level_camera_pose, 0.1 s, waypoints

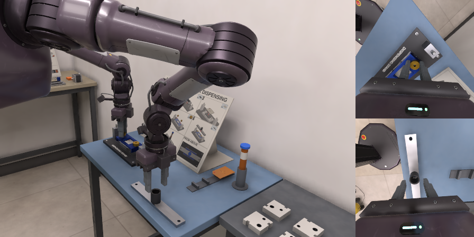R -46 495 726, 0 100 1, 77 -1 63, 46. L -214 507 1112, 0 100 0, 22 0 98, 24. Base. Camera 565, 1 36 93, 100 -4 0
R489624432500600501577499563046 L447627528500600500522500598024 B500500500

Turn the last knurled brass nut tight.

L446627528500600500548500588000
